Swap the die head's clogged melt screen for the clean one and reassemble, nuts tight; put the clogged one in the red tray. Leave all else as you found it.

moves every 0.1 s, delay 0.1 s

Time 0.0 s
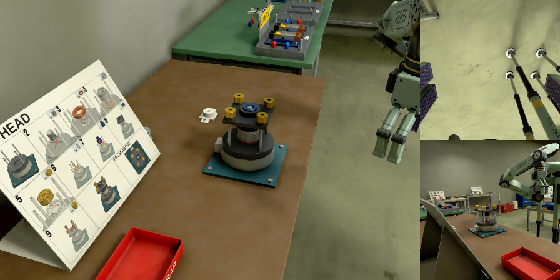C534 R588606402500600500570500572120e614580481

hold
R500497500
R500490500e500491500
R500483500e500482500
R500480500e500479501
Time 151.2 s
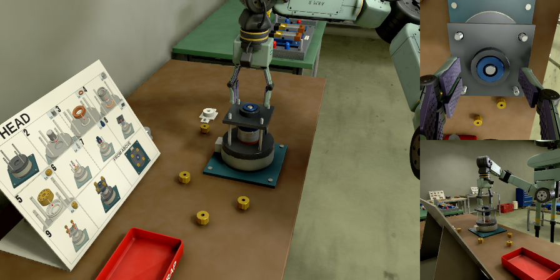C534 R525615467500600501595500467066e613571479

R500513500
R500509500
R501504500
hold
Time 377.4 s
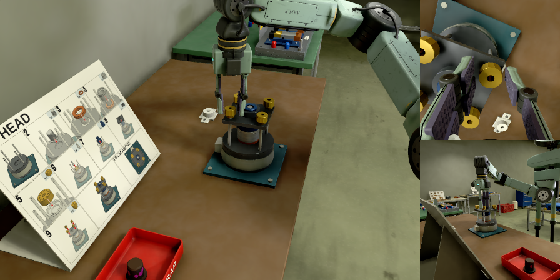C534 R512616461500600500403500476036e597579482

R500500500500446500500
R500500500500445500500e500500500
R500501500500445500500e501497499
R500500500500445500500e500500500
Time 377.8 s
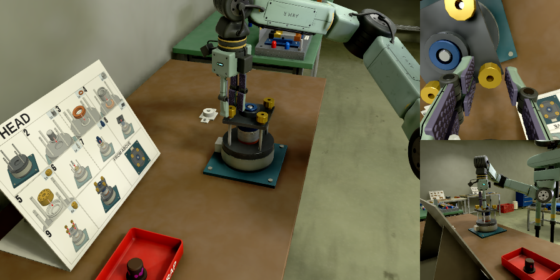C534 R512617461500600500452500412036e597580482

R500500500500445500500e501499500
R500500500500446500500
R500500500500445500500e501497499
R500500500500446501500
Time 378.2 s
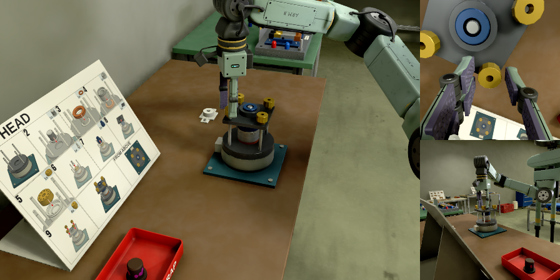C534 R512616461500600500523500403037e596580482

R500499501500446501500e501499500
R500500500500446500500e500498499
R500500500500444500500e499501500
R500500500500445500500e500499500
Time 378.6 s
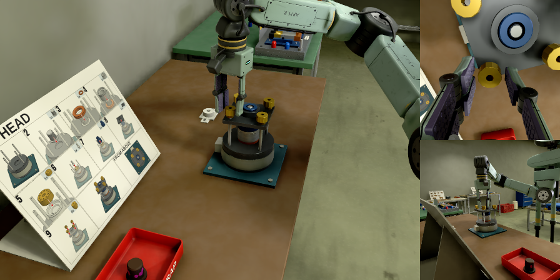C534 R512616461500600500587500450037e597580482

R500500500500446500500
R500500500500445500500e501498499
R500501500500446500500
R500500500501445500500e500497499
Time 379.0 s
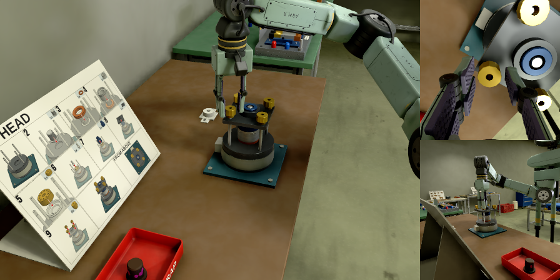C534 R512617461500600500592500540037e596581482

R500500500500445500500e500496499
R500499500500445500500
R500500500500444500500e498504501
R500501500500450500482e501499500
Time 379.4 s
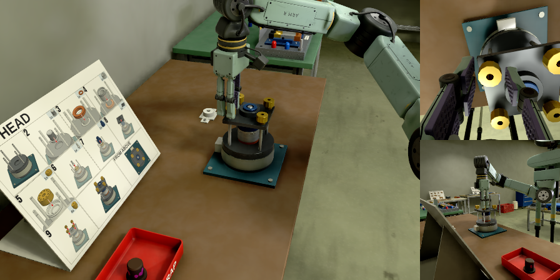C534 R512616461500600500533500594036e596581482

R501500500500470500500
R500500500500495500500
R499500500500523500500
R500500499500544500500
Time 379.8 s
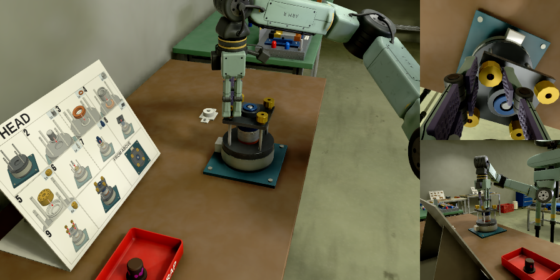C534 R512616461500600500498500600027e596581482

R500500500500553500500e507481494
R500500500500554500500
R500500500500554500500
R500500500500554500500e502494498
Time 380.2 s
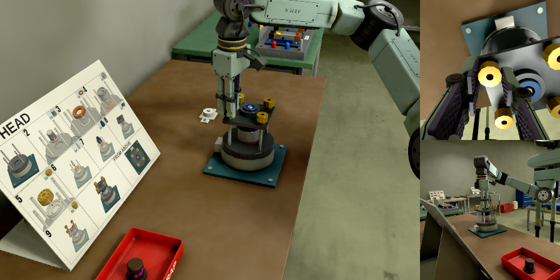C534 R512617461500600500566500576026e599574480

R500500500500555500500
R500500500500555500500e501498499
R500500500500555500500e500499499
R500500501500555500500e500501500
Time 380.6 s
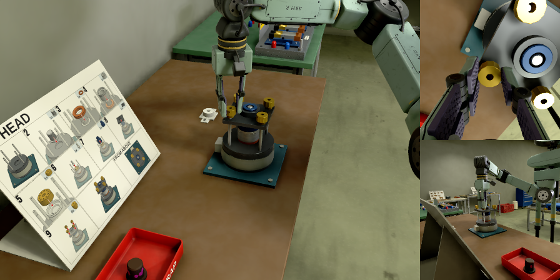C534 R512617461500600500600500493026e599571479

R501500501500554500500e500500500
R501499501500554500500e499501501
R501499500500554499500e500499500
R501499500500554499500e499500500
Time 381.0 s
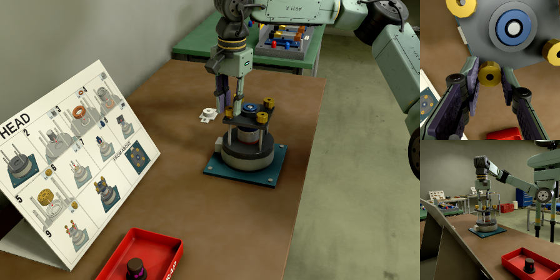C534 R512617461499600500571500429026e599571479

R501500500500555499500e499499499
R501500500500555499500e500501500
R501499500500555500500e500500500
R502499500500554499500e500501501
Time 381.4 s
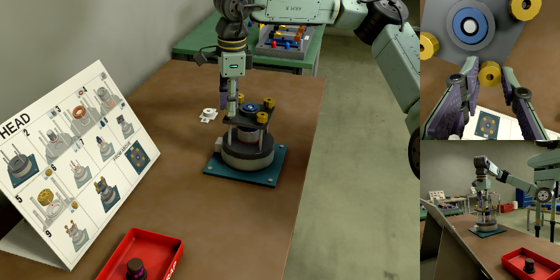C534 R512617461500600500497500400026e599571479

R502499499499555499500e500499500
R502499499499555500500e500501500
R501499499500555500500e500500500
R501499499500555500500e498505502
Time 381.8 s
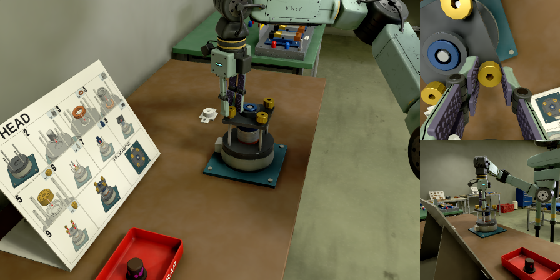C534 R512617462500600500419500441026e599571479

R501499499499555500500
R501499499499554500500e500499499
R501499498499554500500e499500500
R500499498499555500500e499502501
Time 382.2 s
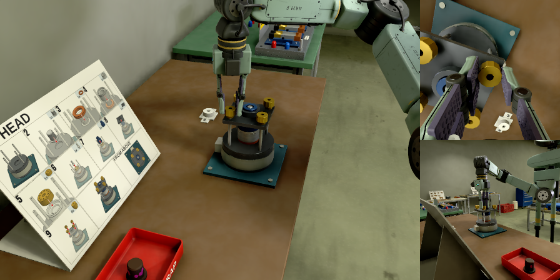C534 R512617462500600500400500510026e600571479

R500499498500553500500e499500500
R500499499500549500500
R500499499499531500500
hold
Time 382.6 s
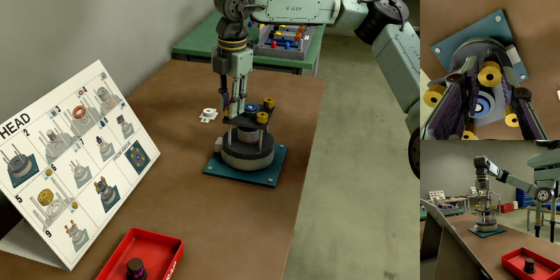C534 R512617462500600500437500578026e600570478

hold
R500499499500500500500
hold
hold
R500499499499501500514
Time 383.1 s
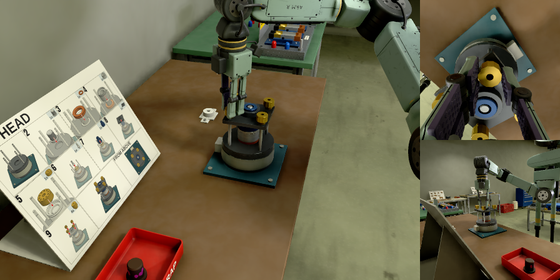C534 R512617462500600500446500584026e600568478

R500499499499499500510
R500500499500479500500
R500500500500457500500
R500500500500447500500
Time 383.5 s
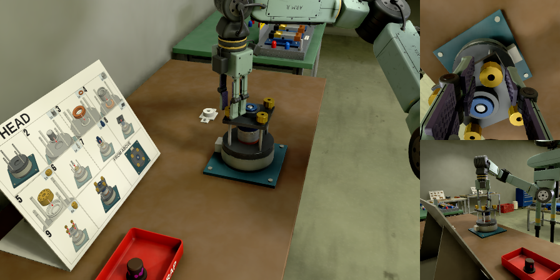C534 R512616461500600500430500571037e600570478

R500500501500445500500e493521508
R500501500500444500500
R500501500500446500500
R500500500501445500500e499504501
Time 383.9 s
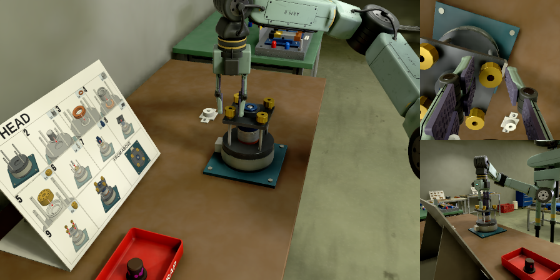C534 R512617461500600499400500496037e597578481

R500500500500446500500
R500499500500446500500e501500500
R500500501500444500500e501497499
R501500501500446500500e501500500
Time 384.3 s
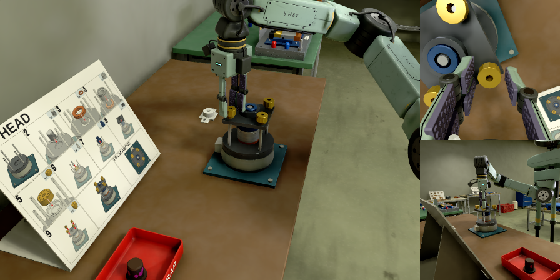C534 R512616461500600500435500424037e596580482

R500500500500445500500e501499500
R499500500500445500500
R500500500500446500500e502499500
R500501500500445500500
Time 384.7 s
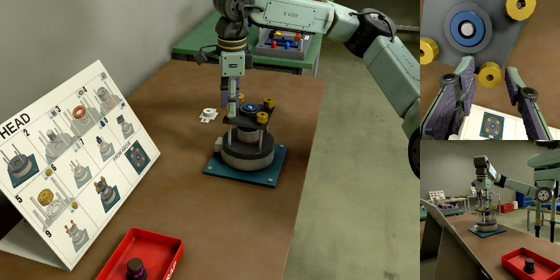C534 R512616461500600500512500401037e596580482

R500500500500445500500e501497499
R500500500500444500500e500497499
R500499500500445500500e500500500
R500500500500446500500e501500500
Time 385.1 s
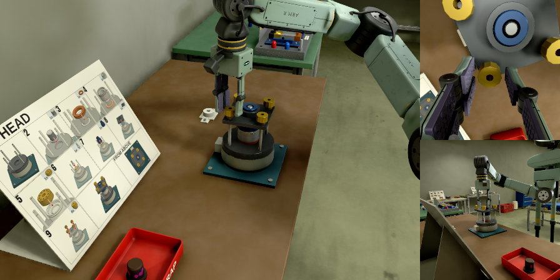C534 R512616461500600500586500450036e596580482

R500500500500445500500
R500500500500445500500e501499500
R500501500500445500500e501499500
R500500500500445500500e501499500
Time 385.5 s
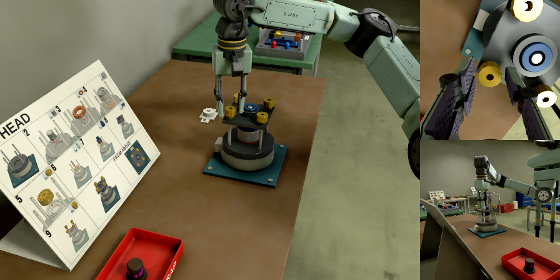C534 R512617461500600500598500520037e596580482

R500500500500445500500e500500500
R500500500500446500500e499501500
R500500500500444500500e500498499
R500499500500445500500
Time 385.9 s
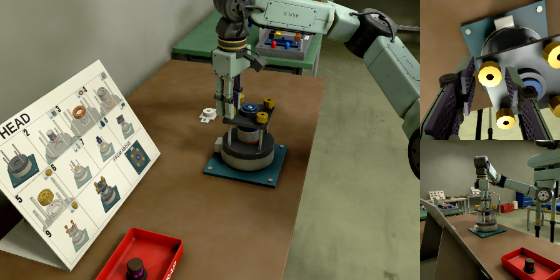C534 R512617461500600500551500586037e597580482

R500499500500450500482
R500501500500469500500
R500501500500495500500
R500500500500523500500e504490498
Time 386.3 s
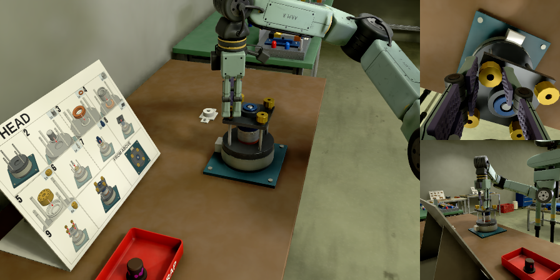C534 R512617461500600500497500600027e595583483

R500499499500544500500
R500499499500553500500
R500499499500554500500
R500499500500554500500
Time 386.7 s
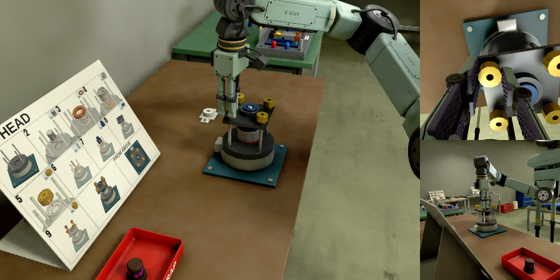C534 R512617461500600500557500582026e597578481

R500499500500555500500e506479492
R500499500500555500500e504487495
R500499500500554500500e501495498
R500499500500554500500e500500500
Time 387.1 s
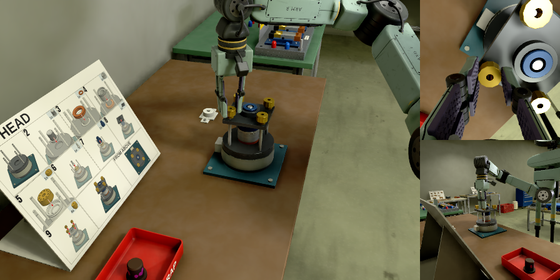C534 R512617461500600500600500505026e599571479

R501499500500555500500e500499499
R501499500500555500500e500501500
R501499500500554500500e500499500
R501499500499554500500e499500500
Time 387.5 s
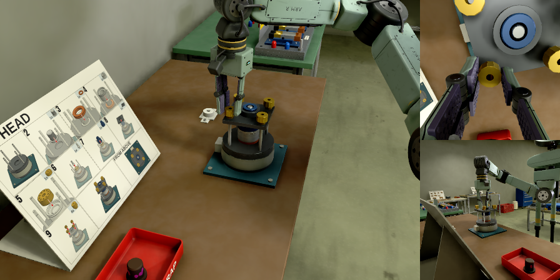C534 R512617461500600500578500437026e599571479

R501499500500555500500e500499499
R501499500500554500500e499501500
R501499500500555499500e500499500
R501499500500555499500e499500500
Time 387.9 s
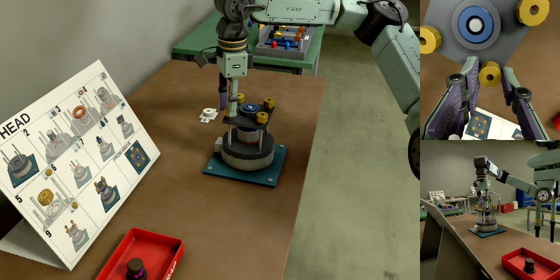C534 R512617461500600500507500400026e600571479

R501499500500554500500e500500500
R501499500500555500500e500501500
R501499500499554500500e499498499
R501499500499555500500e500500500
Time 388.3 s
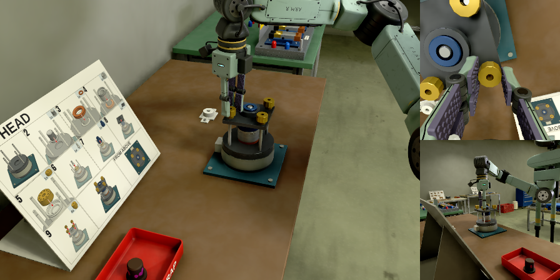C534 R512617462500600500432500426026e599571479

R501499499500555500500e500499500
R501499499500554500500e500501501
R501499499500554500500e500500500
R501499499499555500500e500501500
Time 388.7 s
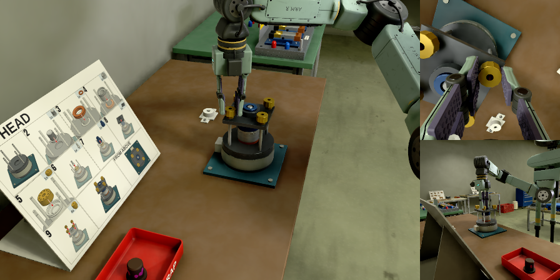C534 R512617462500600500400500509026e599571479

R501499499499555500500e501500500
R501499499500555500500
R500499499500550500500
R500499499500532500500
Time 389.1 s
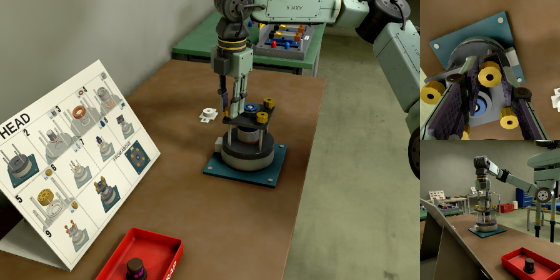C534 R512617462500600500431500572026e600569478

hold
hold
hold
R500499499500501500514
R500499499500499500510
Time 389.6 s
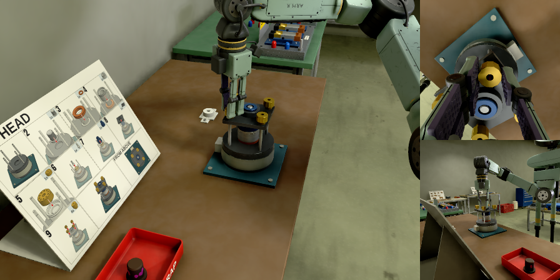C534 R512617462500600500446500584026e601566476

R500499499500479500500
R500500500500457500500e496519509
R500500501500446500500
R500500501500444500500
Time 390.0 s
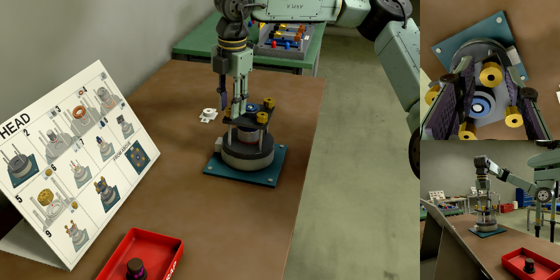C534 R512617461500600500417500556037e599572479

R500500500500445500500
R500501500500446500500
R500501500500446500500
R500500500500445500500e497507502
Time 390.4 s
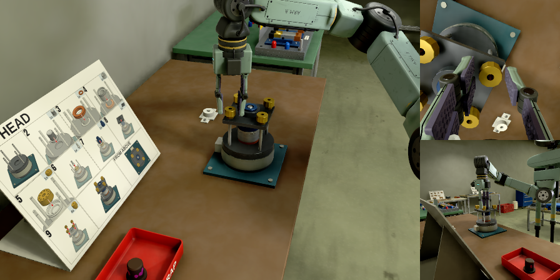C534 R512617461500600500403500477037e597579482

R500500499500444500500
R500499500501445500500e499498499
R500500500500445500500e501496499
R500500500500445500500e500500500
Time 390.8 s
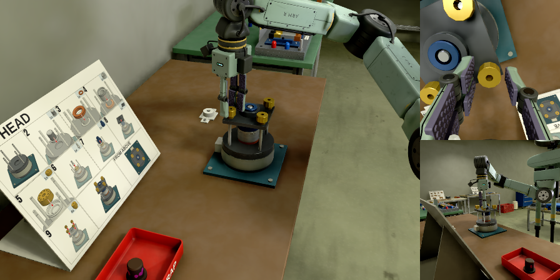C534 R512617461500600500443500418037e596580482

R500500500500445500500e500500500
R500500500500445500500
R500500500500445500500e501497499
R500500500500446500500
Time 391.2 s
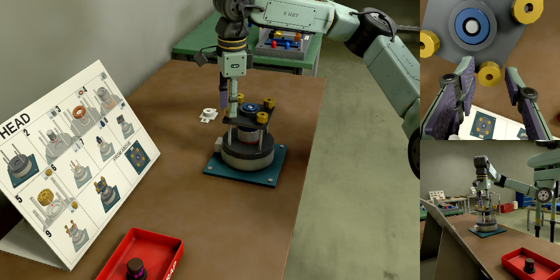C534 R512617461500600500533500405037e596580482

R501499501500446500500e501499500
R500500500500446500500e501499500
R500500500500445500500e500500500
R500500500500444500500e501497499
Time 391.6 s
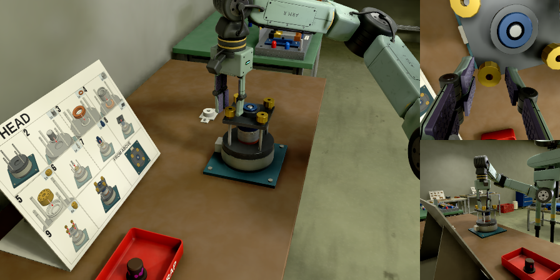C534 R512616461500600500586500450037e596580482

R500500500500445500500
R500500500500446500500e501499500
R500501500500446500500e501500500
R500500500500444500500e501499500
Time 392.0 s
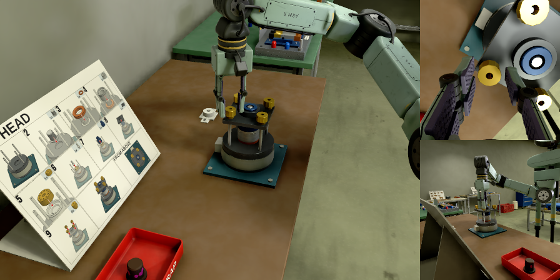C534 R512617461500600500592500540037e597580482

R500500500500445500500e500500500
R500499500500445500500
R500500500500446500500e499504501
R500500500500449500482e502499500
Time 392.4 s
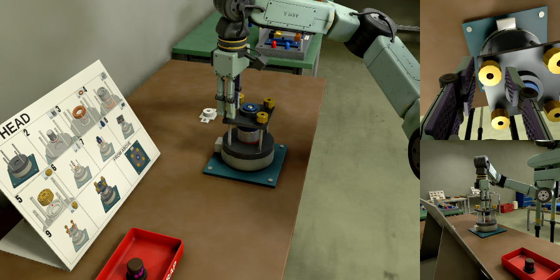C534 R512616461500600500543500590037e596581482

R500500500500469500500
R500500500500494500500
R499500500500523500500
R500500499500544500500e506483495
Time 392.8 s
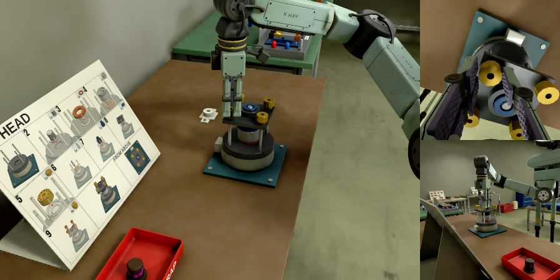C534 R512616461500600500499500600027e596581482

R500500499500554500500
R500500500500554500500
R500500500500555500500
R500500500500555500500e502493497
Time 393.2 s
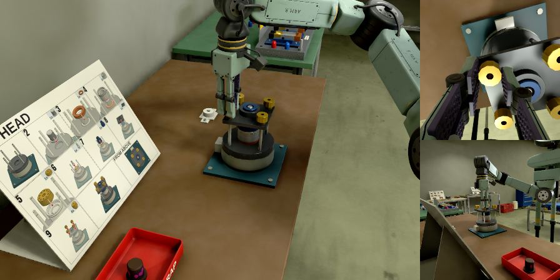C534 R512616461500600500573500569026e599572479

R500500500500554500500
R500500500500555500500e500502501
R500500500500555500500
R500500500500554500500e500500500
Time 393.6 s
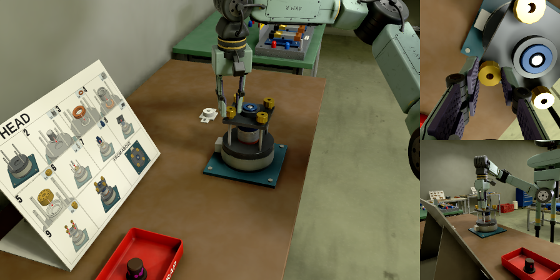C534 R512617461500600500600500504026e599571479

R500500500500554500500e500500500
R501500500500555500500e500502501
R501500500500555500500e501500500
R501500500500554500500e500501501
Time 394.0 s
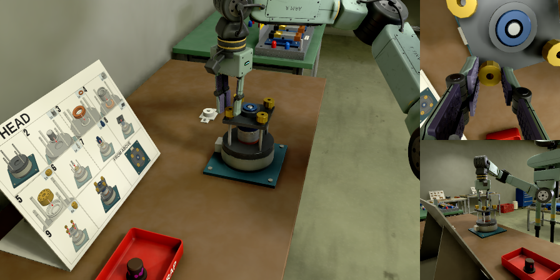C534 R512617461500600500571500430026e599571479

R501500500500554500500e500500500
R501500500500555500500e500501500
R501500500500554500500e500500500
R501500500500555500500e500501501
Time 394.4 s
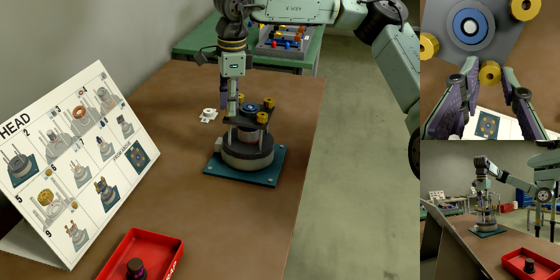C534 R512617461500600500497500400026e599571479

R501499499500554500500e500499500
R501499499499555500500e500501500
R501499499499554500500e500500500
R501499499499554500500e500502501
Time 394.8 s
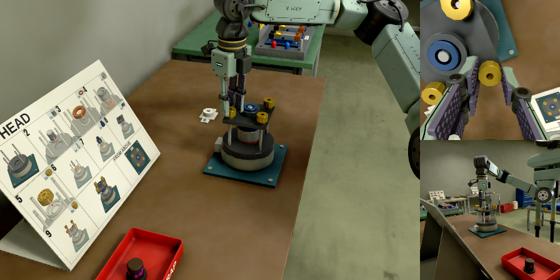C534 R512617462500600500425500434026e599571479

R501499499499554500500e500500500
R500499499499555500500e499501500
R500500499500554500500e500500500
R500499499500555500500e499502501
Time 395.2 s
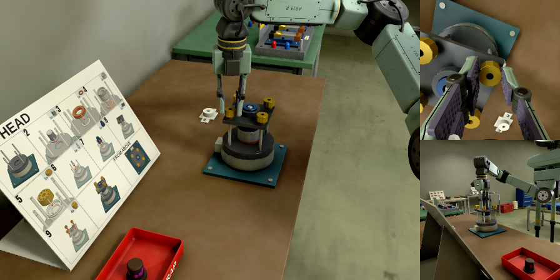C534 R512617462500600500400500509026e600571479

R500499499500555500500e500499500
R500499499499552500500
R500499499499532500500
hold
